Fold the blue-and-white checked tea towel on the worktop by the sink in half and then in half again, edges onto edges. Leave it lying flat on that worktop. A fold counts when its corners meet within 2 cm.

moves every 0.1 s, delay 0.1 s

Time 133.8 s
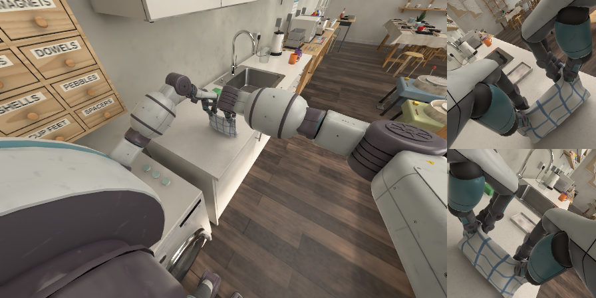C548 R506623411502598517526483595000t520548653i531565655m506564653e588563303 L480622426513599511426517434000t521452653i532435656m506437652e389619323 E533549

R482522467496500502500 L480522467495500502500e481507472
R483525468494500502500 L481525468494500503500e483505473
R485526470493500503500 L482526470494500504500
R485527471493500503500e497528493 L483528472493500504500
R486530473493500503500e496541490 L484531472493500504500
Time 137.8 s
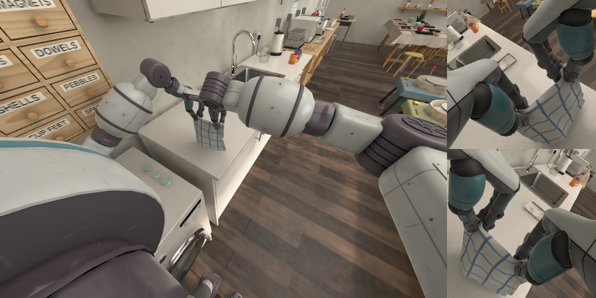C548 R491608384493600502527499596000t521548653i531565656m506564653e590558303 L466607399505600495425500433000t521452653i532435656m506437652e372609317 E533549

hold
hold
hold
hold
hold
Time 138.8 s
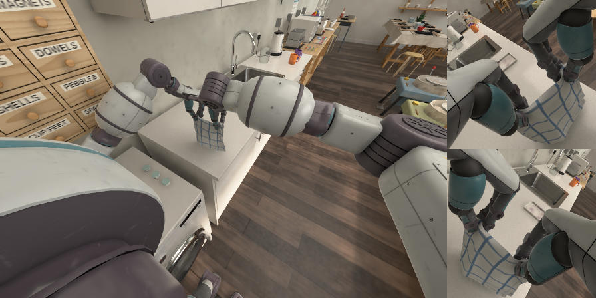C548 R491608384493600502527499596000t521548653i531565656m506564653e590558303 L466607399505600495425500433000t521452653i532435656m506437652e372609317 E533549

hold
R504508506498499501500 L502509507498500501500
R508516514496499502500 L506517514496500502500
R515523524495500502500 L512523524495500503500e515499518
R519524532496500502500 L516524532496500503500e522500523
R522522537 L519521538
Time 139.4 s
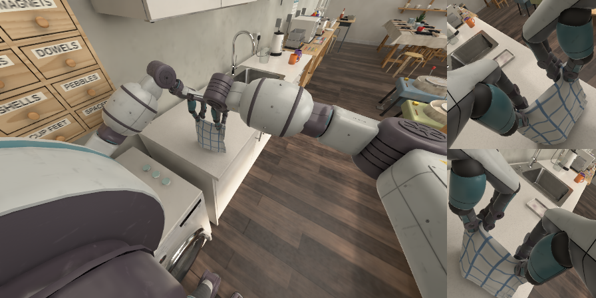C548 R493614389492600498526504596000t521548653i531565656m506564653e589561303 L468613404503600491426496433000t521452653i532435656m506437652e376609322 E533549

R523518540499500501500 L521518540
R523513540 L521514541
R523513540 L522514541
R523516540e489508504 L521516540
R523520540502500500500e487510504 L521520539502500499500
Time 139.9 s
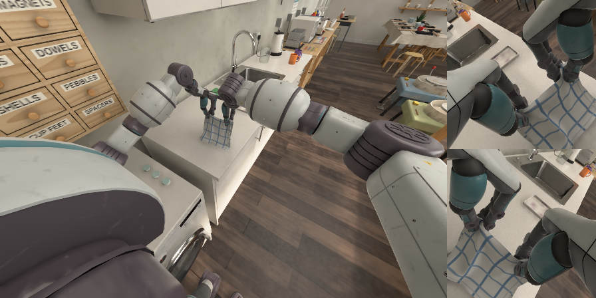C548 R504622408490599495526507596000t521548653i531565656m506564653e585563304 L479621423501599488426493434000t521452653i532435656m506437652e391609334 E533549

R522524538503500499500e485511504 L520524538503500499500
R521524536504500498500e483510504 L519525537504500499500
R520527534504500498500 L518527534504500498500
R519530532504500498500 L517530532504500498500
R518531531 L516531530504500499500
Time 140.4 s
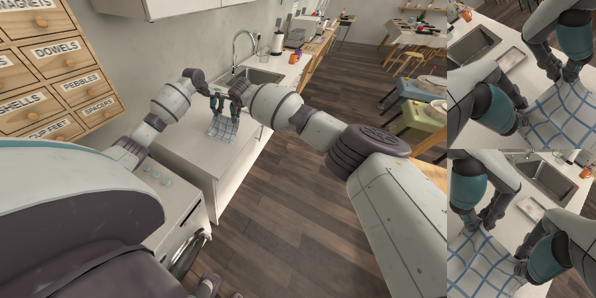C548 R514634427492600498526504597000t521548653i531565656m506564653e576568306 L489633442503599490425496434000t521452653i532435656m506437652e406611342 E533549

R517529528503501499500 L515530528
R513525522503501499500 L511525522503500499500
R510519515 L508519515
R506509508 L503511508
hold
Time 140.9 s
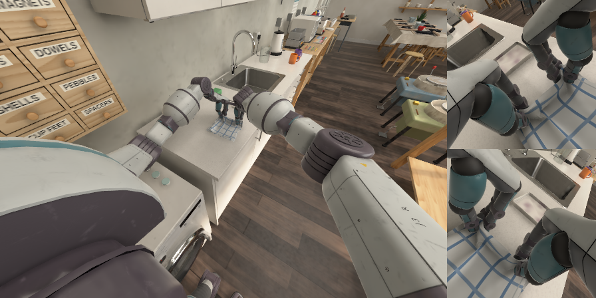C548 R521647439493600501526501596000t521548653i531565656m506564653e564573308 L496646454505600494425500434000t521452653i532435656m506437652e418613345 E533549

R501501500
hold
Rt505533486i498475489 Lm501506497
R502501501t504524490i498483492m501497498 L500501501t504477491i497517493m501502499
R502500502t502512496i499493496m501500500 L500501502t502489497i498507497m500499501
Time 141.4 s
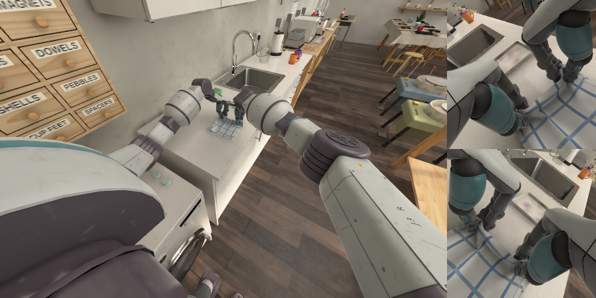C548 R522648440493600502526500596000t520548653i530565656m506564653e564573309 L496647455505600495425500433000t521452653i532435656m506437652e419613346 E533549

R503500503t501498500i500507501m500507502 L501501503t501502500i498494499m500493502
R503500504t501499501i501502499m500503502 L501501504t501500500i499496500m500496502
R505500507t501495501i500504499m499506501 L504501507t501504500i499495498m500494501
R505500510t501492500i500507498m500507500 L505500510t501508500i500492498m500493500
R507500512t501491500i500510500m500509500 L507500512t500510500i500491499m500491500
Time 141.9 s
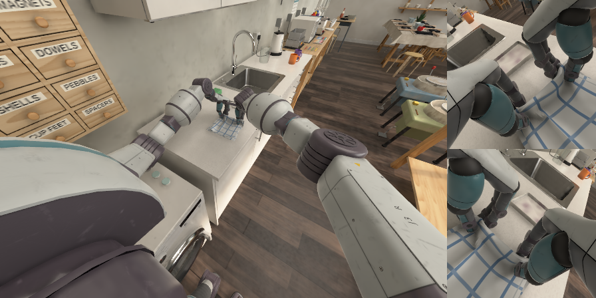C548 R523648441494600502526500596003t521546654i530569655m506570655e562573309 L497647456505600495425500434002t521453653i530430655m506430655e421612347 E533549

R506499513t500491500i500509500m500508500 L507499513t500509500i500491501m500491500
R507496513 L507496512
R505491511t500500499i500499500m500500499 L506491511t500501500i500499500m500499500
R505483508t500498500i500501500m500502500 L504483508t500503500i500498500m500497500
R502475504t500495500i500505500m500505500 L502475503t500507500i500494500m500494500
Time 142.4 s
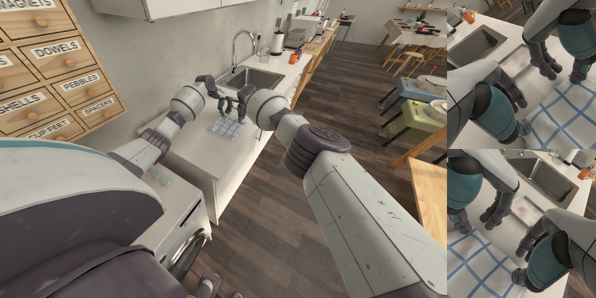C548 R527646447493600501526500596023t521536653i530580654m506580654e553571311 L500645462505600494425500434023t521463653i530420655m506420654e427609351 E533549

R500470495t500491500i500509500m500509500 L496471496t500510500i500491500m500491500
R497471483t500489500i500511500m500511500 L489470488t500511500i500489500m500490500
R495468471t500489500i500511500m500511500 L480469480t500511500i500489500m500489500
R493465464t500488500i500511500m500511500e555490488 L474466475t500511500i500489500m500489500
R492467460t500488500i500511500m500511500e549491486 L470468472t500511500i500490500m500490500
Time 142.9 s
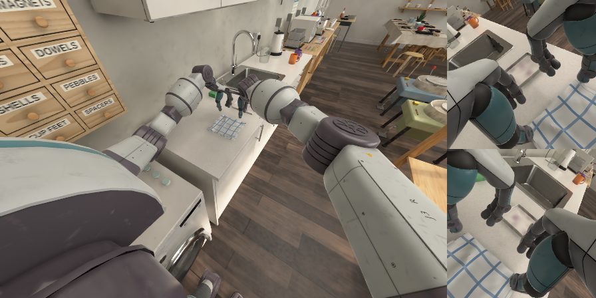C548 R526632443494600503527499596046t521525653i530591654m506592654e567565310 L497631459505600495425500434048t521476653i530408655m506408654e421606351 E533549

R491474459 L470474471
R492482465 L474482475
R494488473 L480489481
R497496485 L489496490
R499499495
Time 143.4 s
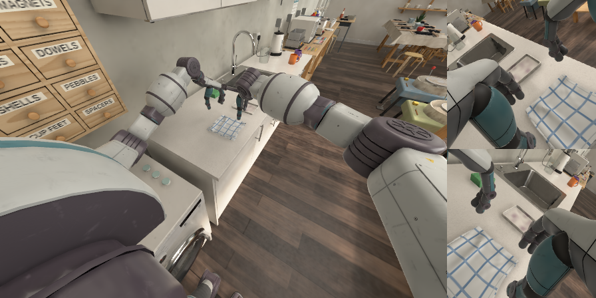C548 R522620425494600503527498596068t521514653i530602654m506602654e586561304 L484619447505600496425501433068t521486653i530398655m506398654e404606345 E533549

R499501500
hold
Lt501500500i500499500
L500500499t520490501i501487499m500494501
Lt551465494i503463492m500475502
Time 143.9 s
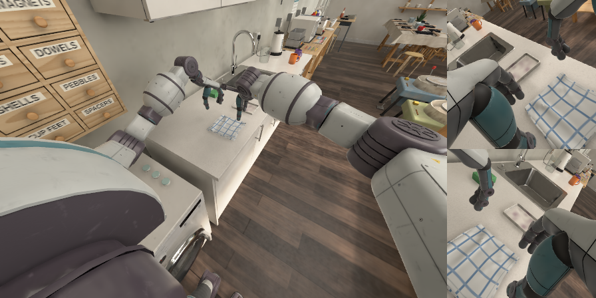C548 R521620423493600502526500596068t521514653i530602654m506602654e587561303 L483619445505600495425500434068t521487653i530398655m506398654e403606344 E533549

Lt566437474i506441478m500445495
Lt548418453i507443469m500429477
Lt498415443i505463474m501442470
Lt481443459
Lt487477482i501495494m500493494
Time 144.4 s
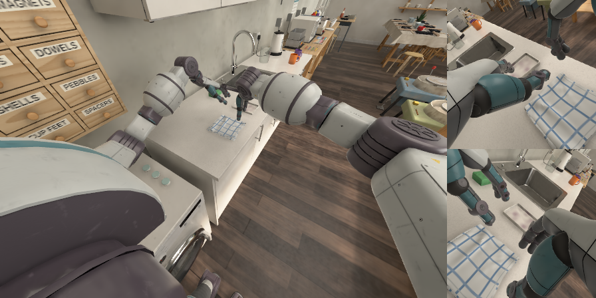C548 R521620423493600502527500596068t521514653i530602654m506602654e587561303 L483619445505600495425500434053t593400611i537329626m506323637e403606344 E533549

Lt497497498i501503503m500512511
Lt498510513i502514514m500566528
Lt486518520i502530524m501620498
Lt474525520i502533523m501616446
Lt472517512i501523513m500568430
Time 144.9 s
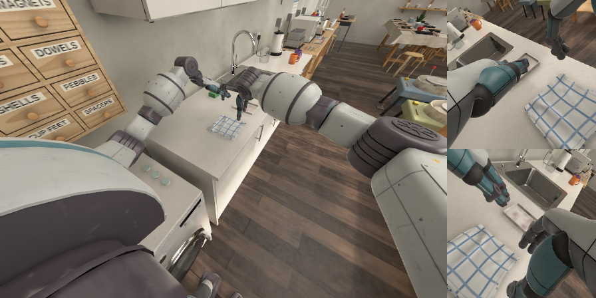C548 R521620423493600502527500596068t521514653i530602654m506602654e587561303 L483619445505600495425500434002t572383605i539338635m507384655e403606344 E533549

Lt481511504i500513506
Lt493503499
Lt499504501m500500492
Ri500501500 Lt500503501m500499494
Rt520510501i501513499m500505501
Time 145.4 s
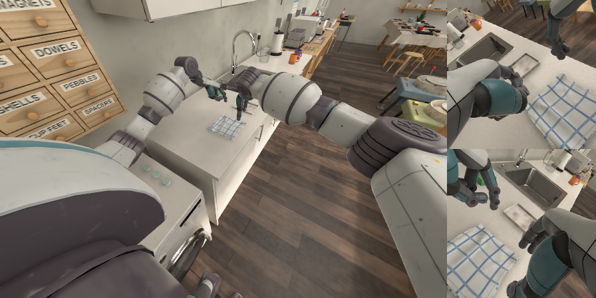C548 R521620423493600502527500596068t521514653i530602654m506602654e587561304 L483619445505600495425500434000t545401616i540364650m507451584e403606344 E533549

Rt552535493i503535494m500524502
Rt566563474i506561477m500555495
Rt547583452i506557469m500572477
Rt497586443i504532479m501559470
Rt481557460i502512489m501531477
